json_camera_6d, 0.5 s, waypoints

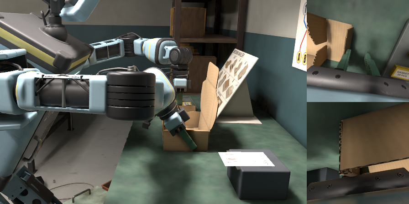R 120 132 932, 58 79 19, 3 -26 97, 9. L 106 20 1232, -2 98 20, 2 -20 98, 38. Base. Camera 1253, 1 -97 -26
{"right": {"position": [0.120, 0.132, 0.932], "rotation": [-0.811, 0.559, 0.173, 0.027, -0.259, 0.966], "gripper": 0.009}, "left": {"position": [0.106, 0.020, 1.232], "rotation": [-1.000, -0.020, 0.018, 0.022, -0.200, 0.980], "gripper": 0.038}, "base": [0.000, 0.000, 0.000]}

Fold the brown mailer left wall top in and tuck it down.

{"right": {"position": [0.123, 0.141, 0.935], "rotation": [-0.796, 0.579, 0.176, 0.025, -0.260, 0.965], "gripper": 0.007}, "left": {"position": [0.107, 0.038, 1.235], "rotation": [-1.000, -0.003, 0.022, 0.022, -0.087, 0.996], "gripper": 0.052}, "base": [0.000, 0.000, 0.000]}
